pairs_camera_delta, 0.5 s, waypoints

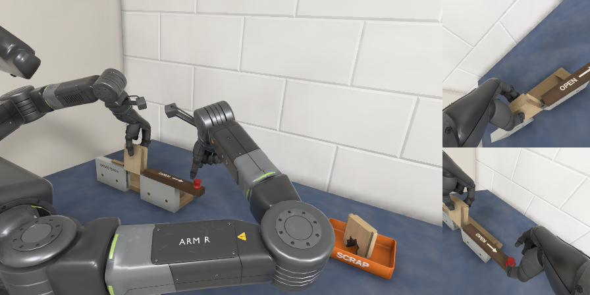R -64 57 799, -32 83 47, 25 -40 88, 30, tips 15 16 125, 15 78 126, 6 43 74, -10 40 66, -21 39 60. L -264 11 920, -17 95 25, -51 13 -85, 19, tips 15 -28 124, 24 -61 126, 6 -61 125, -10 -42 56, -22 -42 51. Base. Camera 498, 7 -93 -35

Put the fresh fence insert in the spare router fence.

R: position x=+0 y=+0 z=+1 rotation rx=+0.2 ry=+0.3 rz=+0.3 grip=-1 index index_x=+0 index_y=+0 index_z=+0 middle middle_x=+0 middle_y=+0 middle_z=+0 ring ring_x=+0 ring_y=+0 ring_z=-1 little little_x=+0 little_y=+0 little_z=+0 | L: position x=-4 y=+3 z=-8 rotation rx=+6.9 ry=+0.6 rz=-2.7 grip=-14 thumb thumb_x=+2 thumb_y=-17 thumb_z=-5 index index_x=-2 index_y=+9 index_z=-3 middle middle_x=+0 middle_y=+9 middle_z=-4 ring ring_x=+0 ring_y=+1 ring_z=+1 little little_x=+0 little_y=+0 little_z=+0 | base forward=+0 left=+0 turn_left=+0.0
